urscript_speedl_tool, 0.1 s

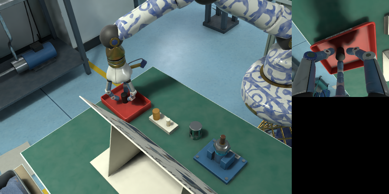R -153 729 777, 0 100 0, -18 0 -98, 37, tips 0 -26 146, 23 13 146, -23 13 146. Camera 1616, -7 69 72, 100 10 0

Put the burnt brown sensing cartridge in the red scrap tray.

speedl(in_tool([0.047, 0.027, -0.142, 0.00, 0.00, 0.00]), a=5)
rq_move(196)
set_thumb([0.000, 0.012, 0.000])
set_index([-0.013, -0.005, 0.000])
set_middle([0.023, -0.011, -0.005])
